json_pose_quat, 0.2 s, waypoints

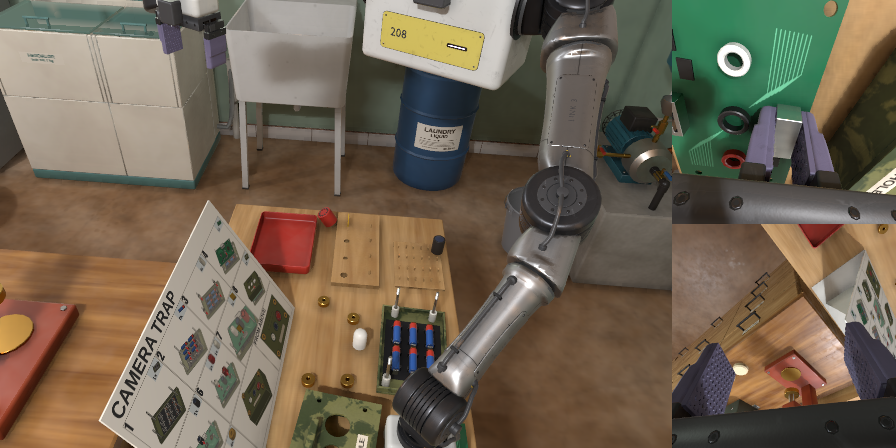R 409 -301 472, 0 0 -100, 0 100 0, 94. L 626 295 35, 0 0 -100, 48 -88 0, 17. Base. Camera 1013 372 803, -67 -40 -63, -55 84 4
{"right": {"position": [0.409, -0.301, 0.472], "rotation": [0.000, 0.000, -1.000, 0.001], "gripper": 0.094}, "left": {"position": [0.626, 0.295, 0.035], "rotation": [0.000, 0.968, 0.249, -0.001], "gripper": 0.017}, "base": [0.000, 0.000, 0.000]}

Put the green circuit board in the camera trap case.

{"right": {"position": [0.409, -0.300, 0.472], "rotation": [0.000, 0.000, -1.000, 0.000]}, "left": {"position": [0.623, 0.297, 0.079], "rotation": [-0.001, 0.968, 0.250, -0.001], "gripper": 0.000}}
